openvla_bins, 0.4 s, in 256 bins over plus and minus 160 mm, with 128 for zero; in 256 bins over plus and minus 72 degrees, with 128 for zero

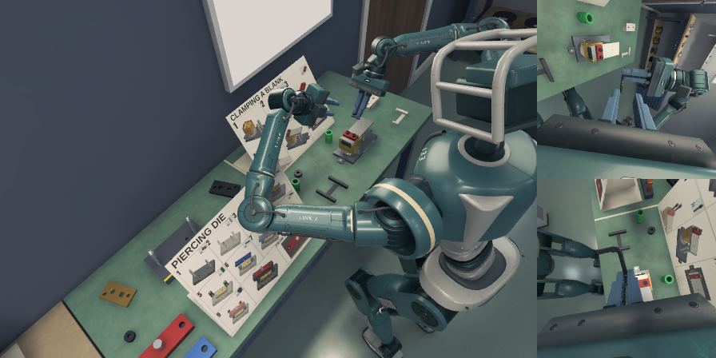R 293 -219 1126, -26 86 44, -76 -46 46, 6. L 191 -213 1027, 74 -5 67, 37 -80 -47, 24. Base. Camera 1814, -12 -62 -77

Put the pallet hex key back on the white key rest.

169 114 160 132 90 77 0 118 113 102 128 128 128 56 128 128 128
